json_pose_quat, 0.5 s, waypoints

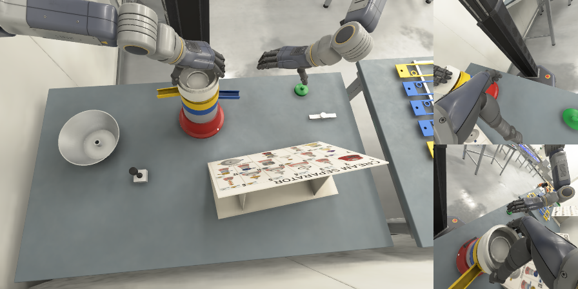R 277 -74 263, 0 0 -100, -12 99 0, 96, tips 16 -21 119, 21 105 125, 4 105 126, -12 101 122, -28 98 106. L 302 201 174, 1 0 -100, 78 63 1, 96, tips 15 27 114, 21 -122 114, 4 -122 116, -12 -122 112, -29 -118 91. Base. Camera 655 -171 791, -30 13 -94, 34 94 2
{"right": {"position": [0.277, -0.074, 0.263], "rotation": [0.001, 0.059, -0.998, 0.001], "gripper": 0.096, "thumb": [0.016, -0.021, 0.119], "index": [0.021, 0.105, 0.125], "middle": [0.004, 0.105, 0.126], "ring": [-0.012, 0.101, 0.122], "little": [-0.028, 0.098, 0.106]}, "left": {"position": [0.302, 0.201, 0.174], "rotation": [0.006, 0.432, 0.902, 0.001], "gripper": 0.096, "thumb": [0.015, 0.027, 0.114], "index": [0.021, -0.122, 0.114], "middle": [0.004, -0.122, 0.116], "ring": [-0.012, -0.122, 0.112], "little": [-0.029, -0.118, 0.091]}, "base": [0.000, 0.000, 0.000]}

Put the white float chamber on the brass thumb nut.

{"right": {"position": [0.277, -0.072, 0.252], "rotation": [0.005, 0.059, -0.998, 0.003], "gripper": 0.095, "thumb": [0.014, -0.010, 0.122], "index": [0.019, 0.086, 0.129], "middle": [0.005, 0.098, 0.127], "ring": [-0.012, 0.099, 0.123], "little": [-0.028, 0.100, 0.105]}, "left": {"thumb": [0.015, 0.029, 0.114], "index": [0.021, -0.121, 0.114], "little": [-0.029, -0.119, 0.091]}}
